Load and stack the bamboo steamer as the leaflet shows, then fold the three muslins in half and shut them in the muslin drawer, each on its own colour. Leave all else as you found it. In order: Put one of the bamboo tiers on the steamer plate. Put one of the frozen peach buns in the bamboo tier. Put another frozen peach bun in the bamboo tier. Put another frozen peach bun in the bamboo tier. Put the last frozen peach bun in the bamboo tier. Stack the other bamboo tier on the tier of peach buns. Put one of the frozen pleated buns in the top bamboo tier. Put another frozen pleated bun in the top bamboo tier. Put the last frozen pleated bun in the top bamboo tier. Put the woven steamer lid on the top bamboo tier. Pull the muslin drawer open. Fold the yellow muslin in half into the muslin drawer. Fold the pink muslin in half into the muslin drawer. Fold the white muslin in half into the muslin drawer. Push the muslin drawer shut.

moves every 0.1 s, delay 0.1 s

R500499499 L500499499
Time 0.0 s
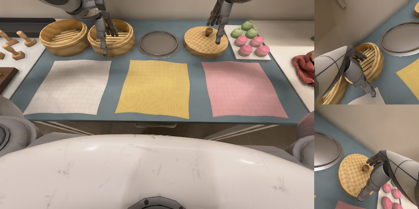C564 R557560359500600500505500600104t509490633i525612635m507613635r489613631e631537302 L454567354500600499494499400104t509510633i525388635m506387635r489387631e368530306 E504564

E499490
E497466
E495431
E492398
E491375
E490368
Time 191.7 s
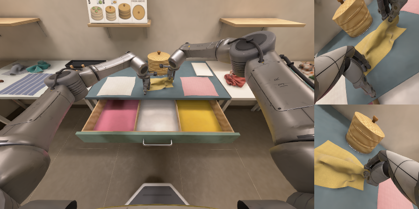C546 R526612423500600503505497600000t520555626i526567637m507563636r489562631e574531330 L483621405499599485493485401056t509510633i524438635m506438635r489438631e415559329 E500546

R500501491 L499502483i501501500
R500501492 L499502483
R500502491 L499503484
R500502490 L499503484
R500502490 L499503485
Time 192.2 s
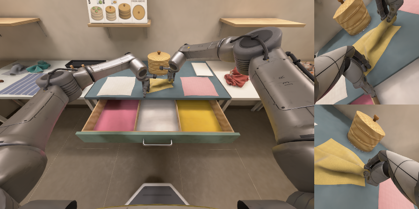C546 R526613420500600503505497600000t520555626i526567637m507563636r489562631e575529330 L482621399499599485493485401057t509510633i525436636m506438635r489438631e411558327 E500546

R499501492 L499503486i499506498
R499501494 L499503490i498508497
L500503492i498508497
Li500501500
Li501496501
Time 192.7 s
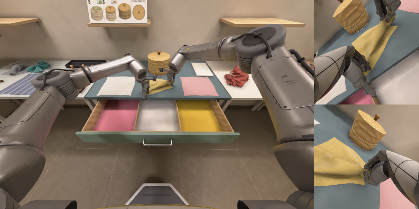C546 R525614417500600503505497600000t520555626i526567637m507563636r489562631e576527329 L482622395499599485493485401054t509510633i524443634m506438635r489438631e408558326 E500546

Li501496501
Li501498501
hold
Li500498501
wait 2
L500497498500500500500
L500492498501500500500
L500485500502500500500
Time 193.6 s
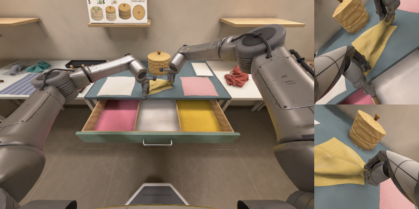C546 R525614417500600503505497600000t520555626i526567637m507563636r489562631e576527329 L482621394499599485493485401056t509510633i525439635m506438635r489438631e408557326 E500546

L501481502503500500500
L500481511504500500500
R501499498 L500485521505500500500
L500490530505500500500
L501494533505500499500
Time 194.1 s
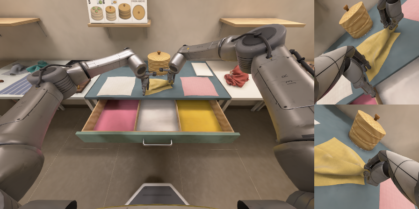C546 R526614417500600503505497600000t520555626i526567637m507563636r489562631e576527329 L482613401499600491493491401056t509510633i525439635m506438635r489438631e410554328 E500546

L502497535505500499500
L503500536506500500500
L503505535506500500500
L502508531505500500500
L501510521505500499500
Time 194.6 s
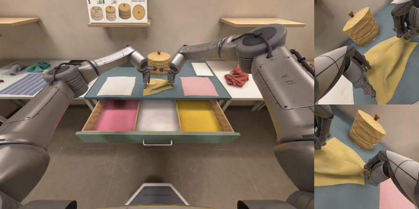C546 R526614417500600503505497600000t520555626i526567637m507563636r489562631e576527329 L483614420499600498493498400056t509510633i525439635m506438635r489438631e422556331 E500546

L500509511
L499510504503500500500
L499511501
L500511500
L500509500
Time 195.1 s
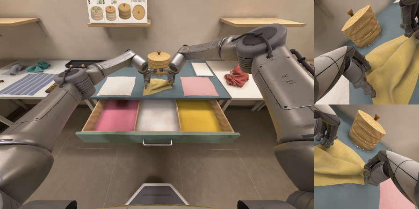C546 R526614417500600503505497600000t520555626i526567637m507563636r489562631e576527329 L483619425499600502493502400056t509510633i525439635m506438635r489438631e424558331 E500546

L500506500
L500504499
hold
hold
hold
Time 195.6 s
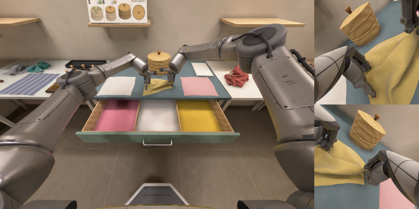C546 R526614417500600503505497600000t520555626i526567637m507563636r489562631e576527329 L483622426500600503493503400056t509510633i525439635m506438635r489438631e425560331 E500546

Lt502490501
Lt503479503
Lt504472504
Lt504474503
Lt504473501
Lt505472500
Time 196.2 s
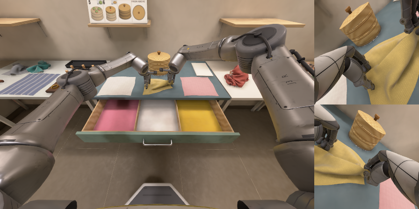C546 R526614417500600503505497600000t520555626i526567637m507563636r489562631e576527330 L483621426499600502493502400038t511493636i525438635m506438635r489438631e425560331 E500546

Lt505472499
Lt505473498
Lt505473496
Lt505473495
Lt505474494
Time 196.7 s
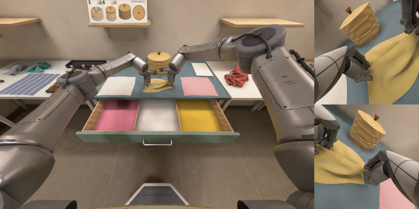C546 R526614417500600503505497600000t520555626i526567637m507563636r489562631e576527330 L483621426499600502493501400013t515467636i525438635m506438635r489438631e425560331 E500546

L500503500t505476492
Lt504479492
Lt501496499
Lt500503501
Lt499505501
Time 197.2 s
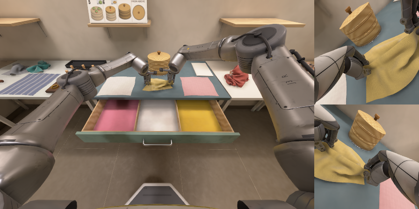C546 R526614417500600503505497600000t520555626i526567637m507563636r489562631e576527329 L483622426500600503493503400000t518452633i525436636m506437636r489438631e425560331 E500546

hold
hold
Lt500500501i500504500m500503500r500503500
Lt500498501i500506500m500505500r500505500
Li500506500m500505500
Lt501496500i500508499m500504499r500505500
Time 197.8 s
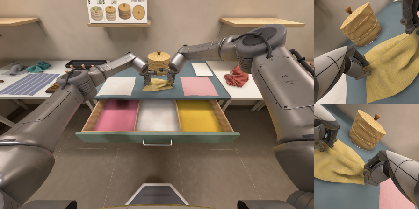C546 R526614417500600503505497600000t520555626i526567637m507563636r489562631e576527329 L483621426500600503493503400000t518455634i525439636m506439636r489441631e425560331 E500546

Lt501497500i499509498m500502499r500505500
Lt501488496i498510496m500506497r500505500
Lt503476490i496516493m500510496
Lt504465483i494522490m499513494
R500498499 L500501498t504466483
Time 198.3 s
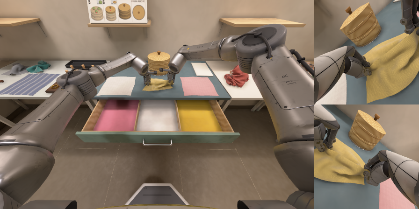C546 R526614417500600503505497600000t520555626i526567637m507563636r489562631e576527329 L483621426500600503493503400000t518455635i527441637m507440636r489448631e425560331 E500546

R500497500 L500499498t504467484
R500495500 L499495498t504467484i493521491
R500494500 L499490498t504467484
R500492499500501500500 L499486497t504468484
R500491499 L499484497t504468484i497525489
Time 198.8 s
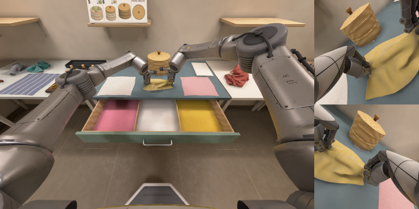C546 R526613417500600503505497600000t520555626i526567637m507563636r489562631e576527329 L483620425499600502493502400000t518453635i523439637m506442635r489448631e424559331 E500546

R500491500 L499485497t504468484
R500491500 L499485497t504468484e501500500
R501491500 L499485497t504468484i494523490e499499499
R501491500 L499485497t504469484
R500492500500501500500 L499483498t504469484
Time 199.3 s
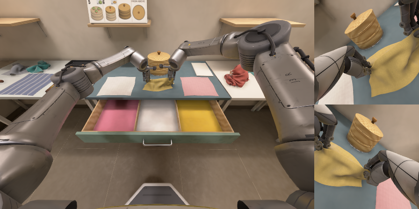C546 R526608418500600503506497600000t520555626i526567637m507563636r489562631e576525328 L482613424500600503493502400000t518453634i528441637m506442636r489448631e422556331 E500546

R500492500 L499484498t504469484
R500494499 L500487498t504469484
R500494499 L500490498t504469484
R500495499 L500492499t504469484
L499495499t504469484
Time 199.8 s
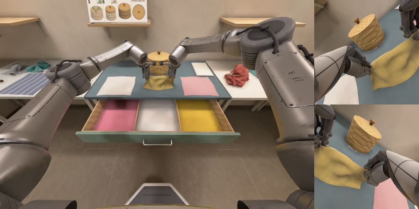C546 R526605418500600503506497600000t520555626i526567637m507563636r489562631e577523328 L482606424499600503493503400000t518453634i528441637m506442635r489448631e421552331 E500546

L499497498t504469484
Lt504469484
R500498498 Lt504469484
Lt504469484
Lt504469484
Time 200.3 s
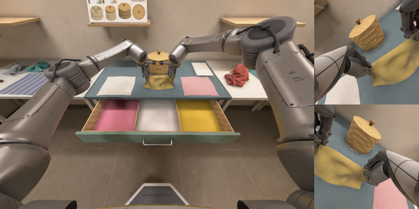C546 R526604418500600503506497600000t520555626i526567637m507563636r489562631e577523328 L482605424499600502493502400000t518453634i528441637m506442635r489448631e421551331 E500546

R500497499 L500497498t504469484
R500493498 L500493497t504469484
R501486498 L499487496500499500500t504469484
R501480497 L499481494t504469484
R502476496501499500500 L499478490t504469484
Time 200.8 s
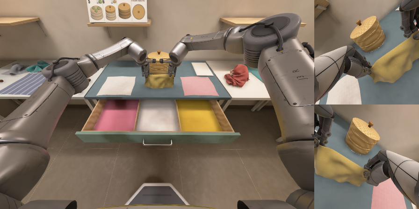C546 R526599418500600503506497600000t520555626i526567637m507563636r489562631e578521327 L481600423499600502494502400000t518453634i528441637m506442635r489448631e420549330 E500546

R502477495 L500477487500499500500t504469484
R503481494500498500500 L500481486t504469484
R503486492 L500485485500498500500t504469484
R505490489 L502489483t504469484
R506491485500499500500 L503491481t504469484
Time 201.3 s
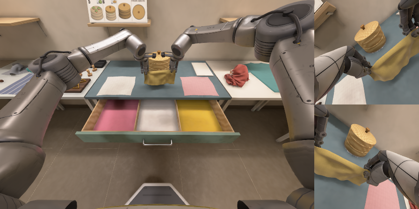C546 R527592416500600503504497600000t520555626i526567637m507563636r489562631e581516325 L481592417500600503496503400000t518453634i528441637m506442635r489448631e416544329 E500546

R508492481500498500500 L506492479499499500500t504469484
R509494478 L507492477499498500500t504469484
R511494476499498500500 L510492476500498500500t504469484
R513494474e517487489 L511494475t504469484
R513495474 L512495475499499500500t504469484e502499501
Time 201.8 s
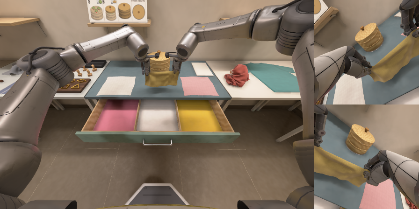C546 R532588405500600504501496600000t520555626i526567637m507563636r489562631e591508319 L486589405500600503498503400000t518453634i528441637m506442635r489448631e411541328 E500546

R511497475500499500500 L511496477499499500500t504469484e501501500
R507499481 L508499482t504469484
R504499487 L505500489500499500500t504469484
R501499493 L503500494t504469484
Lt504469484
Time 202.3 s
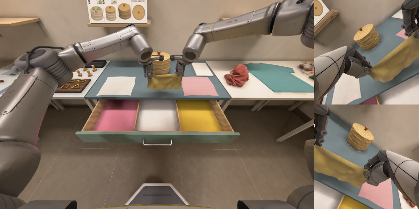C546 R536588397499600504500496600000t520555626i526567637m507563636r489562631e596504315 L489588398500600503500503400000t518453634i528441637m506442635r489448631e411540328 E500546

Lt504469484
Lt504469484
Lt504469484
Lt504469484
Lt504469484
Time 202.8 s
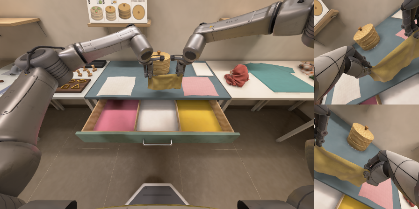C546 R536588396499600503500497600000t520555626i526567637m507563636r489562631e596504315 L490588398500600503500503400000t518453634i528441637m506442635r489448631e411540328 E500546

L499499500t504469484
Lt504469484
Lt504469484
Lt504469484
Lt504469484
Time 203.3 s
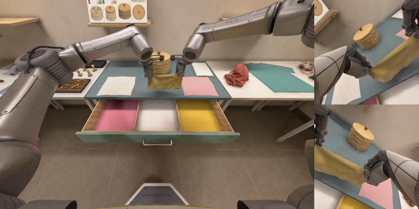C546 R536588396499600503500497600000t520555626i526567637m507563636r489562631e596504315 L489588398500600503500503400000t518453634i528441637m506442635r489448631e411540328 E500546

Lt504469484
Lt504469484
Lt504469484
Lt504469484
Lt504469484 B501494500
Lt504469484 B504482500
L502499499t504469484 B508467500
Lt504469484 B511455500
Lt504469484 B513445500
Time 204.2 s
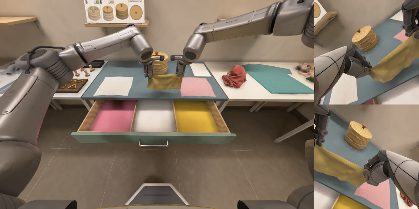C546 R537588397500600504500496600000t520555626i526567637m507563636r489562631e595504315 L490588398501600503500503400000t518453634i528441637m506442635r489448631e411540328 E500546

L502499499500500501500t504469484 B514440501
Lt504469484 B514440501
Lt504469484 B513444501
Lt504469484 B511452500
Lt504469484 B509464500
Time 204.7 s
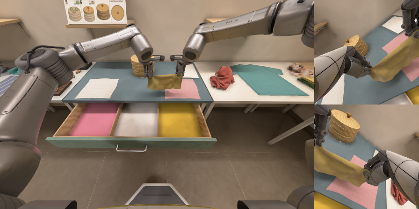C546 R536588396499600503500497600000t520555626i526567637m507563636r489562631e593504314 L489588398499600503500503400000t518453634i528441637m506442635r489448631e408540327 E500546

Lt504469484 B505479500
Lt504469484
Lt504469484
Lt504469484
Lt504469484
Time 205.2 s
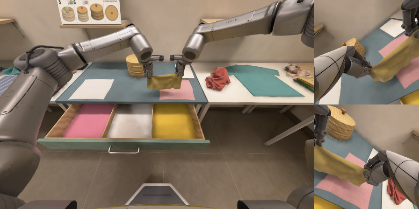C546 R535588396500600504500496600000t520555626i526567637m507563636r489562631e596504315 L489588398500600503500503400000t518453634i528441637m506442635r489448631e411540328 E500546

Lt504469484
Lt504469484
Lt504469484
Lt504469484
Lt504469484
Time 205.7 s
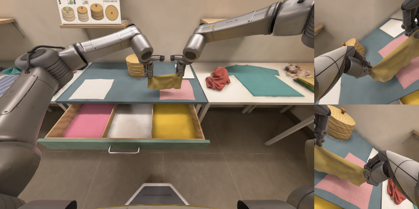C546 R536588396499600503500497600000t520555626i526567637m507563636r489562631e596504315 L489588398499600503500503400000t518453634i528441637m506442635r489448631e412540328 E500546

Lt504469484
Lt504469484
Lt504469484
Lt504469484
Lt504469484
Lt504469484
Lt504469484
R500499498 L500499498t504469484
R502499495 L502499495t504469484
R504499490501500500500 L504499490501500500500t504469484
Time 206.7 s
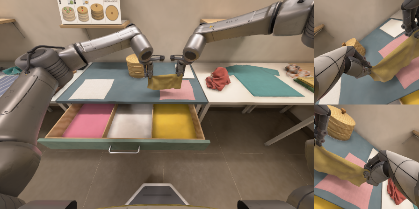C546 R536588396499600503500497600000t520555626i526567637m507563636r489562631e596504314 L490588398500600503500503400000t518453634i528441637m506442635r489448631e412540328 E500546

R508499483502500500500 L508499483502500500500t504469484
R511500477502500500500 L511500477502500500500t504469484
R514502473502500500500 L514503472502500500500t504469484
R514503472502500500500 L514505471502500500500t504469484
R514505472502500500500 L514506471502500500500t504469484
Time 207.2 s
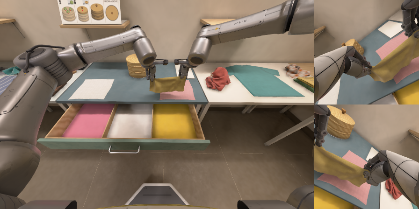C546 R541589387499600507500493600000t520555626i526567637m507563636r489562631e604501308 L495589388500600506500506400000t518453634i528441637m506442635r489448631e412540328 E500546

R514505473502500499500 L513506473503500500500t504469484
R513506473503500499500 L513508474503500500500t504469484
R512508472503500500500e512499490 L513510474504500500500t504469484
R511514470504500500500 L513514474504500500500t504469484
R511519472504500499500 L512517475504500500500t504469484
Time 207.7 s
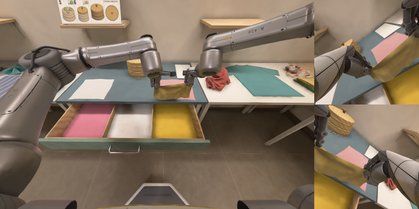C546 R547592375499599512500488599000t520555626i526567637m507563636r489562631e611500303 L501593376500599512500512401000t518453634i528441637m506442635r489448631e414540329 E500546

R510523476504500499500 L510521477504500501500t504469484
R507525481504500500500 L507524481504501500500t504469484
R503526486505500500500 L502526485505500500500t504469484e504520502
R499527490505500499500 L500528489505500500500t504469484e502523501
R498529493505500499500 L499531491505500500500t504469484
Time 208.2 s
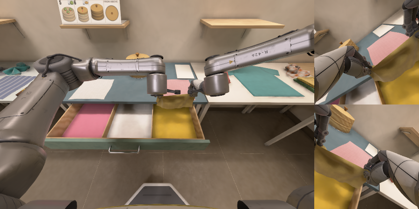C546 R551605364499598521500479598000t520555626i526567637m507563636r489562631e616508304 L505605366500598521500521402000t518453634i528441637m506442636r489448631e418549331 E500546

R498530494505500500500 L498532494505500500500t504469484
R499532494505500500500 L497533495505500500500t504469484
R499532495505500500500 L498532495504500500500t504469484
R498534495e491529516 L498532495503500500500t504469484
R498531494e492526513 L499530494t504469484
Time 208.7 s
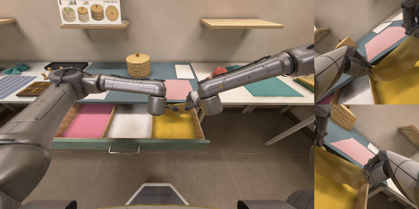C546 R551622362500596529500471596000t520555626i526567637m507563636r489562631e614523312 L505623364500596528499528404000t518453634i528441637m506442636r489448631e420560330 E500546

R499524491e495521509 L500522492t504469484
R500515488 L500514489t504469484
R500508485 L500507486t504469484
R500504485 L500505484t504469484
R499501488 L500501488t504469484e504500501
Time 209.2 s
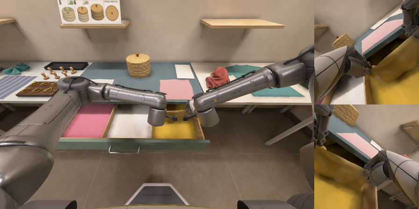C546 R551631357500596529500471596000t520555626i526567637m507563636r489562631e614530314 L505631359500596529499529404000t518453634i528441637m506442636r489448631e421566330 E500546

R500500492 L500500492t504469484e504495502
Lt504469484
Lt504469484
Lt504469484
R499499499 Lt504469484
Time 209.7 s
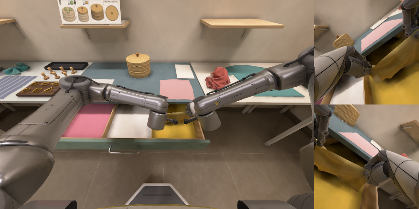C546 R551631354500596529500471596000t520555626i526567637m507563636r489562631e614530314 L505632356500596529499529404000t518453634i528441637m506442636r489448631e423564330 E500546

Lt504469484
Lt504469484
R499499499 Lt504469484
Lt504469484
Lt504469484
R499499499 Lt504469484
Lt504469484
Lt504469484
R499500498 L499500498t504469484
R499501496 L499501496t504469484
R500503493499500500500 L499503492499500500500t504469484
R501505490498500500500 L499506489498500500500t504469484
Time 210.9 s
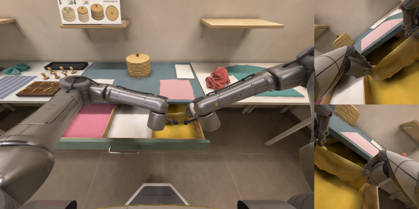C546 R551632353500596529500471596000t520555626i526567637m507563636r489562631e614531314 L505632355500596529499529404000t518453634i528441637m506442636r489448631e423564330 E500546

R501508487497500500500 L499508487497500500500t504469484
R500511484497500500500 L500510485496500500500t504469484e504503500
R499512484496500500500 L500511484496500500500t504469484e507497502
R500513484495500500500 L500511485496500500500t504469484e507497502
R500513486495500500500 L500512486495500500500t504469484e504503500
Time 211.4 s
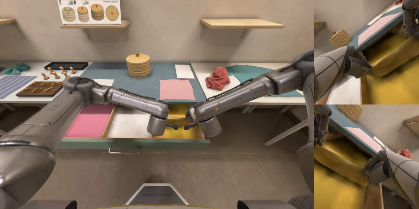C546 R551637347500597523500477597000t520555626i526567637m507563636r489562631e614534314 L505638349500597523499523403000t518453634i528441637m506442636r489448631e424565330 E500546

R499514486496500500500 L499514487495500500500t504469484
R498515487496500500500 L498515489495500500500t504469484
R498515488495500500500 L498515490495500500500t504469484
R499513491495500500500 L499513490496500500500t504469484
R499512492496500499500 L500511490496500500500t504469484
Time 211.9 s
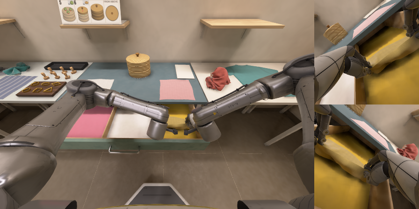C546 R551645340499599515500485599000t520555626i526567637m507563636r489562631e613539315 L505645343500599515499515401000t518453634i528441637m506442635r489448631e425569330 E500546

R499508494497500499500 L500508492t504469484
R499504495 L499505495498500500500t504469484
L499502497t504469484
Lt504469484
Lt504469484
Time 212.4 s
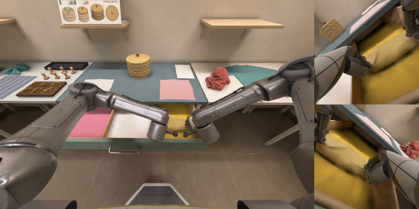C546 R551649338500599512500488599000t520555626i526567637m507563636r489562631e613541316 L505648340499599511499511401000t518452634i528441637m506442635r489448631e426571329 E500546

Lt504469484
Lt502479491i496511496m501499499r500494500
Lt499509500i499494501m501497500
Lt497516502i499494501r500494500
Lt495529504i499494501m500499500r500494500
Lt495530503i499496500
Lt495530500
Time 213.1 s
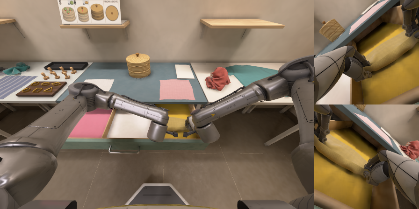C546 R551649338500599512500488599000t520555626i526567637m507563636r489562631e613541316 L505649340499599511499511401015t515468636i526435638m507439635r489441631e426572329 E500546

Lt496529496i499501499
Lt497523496i499504499
Li500504498
Li500503498
Li500502499
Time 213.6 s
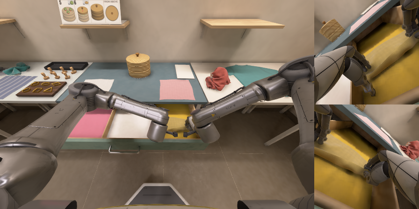C546 R551649338500599512500488599000t520555626i526567637m507563636r489562631e613541316 L505649340499599511499511401055t509509633i525437636m506439635r489438631e426571329 E500546

hold
hold
Rt497483506
Rt496476506
Rt495474507
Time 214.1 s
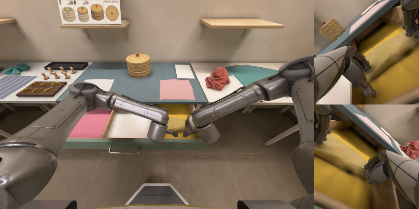C546 R551649338500599512500488599000t520553627i526566636m507563636r489562631e613541316 L505649340499599511499511401055t509510633i525439635m506439635r489438631e426571329 E500546

Rt495473505
Rt496480503
Rt497482502
Rt498485500
Rt498486500
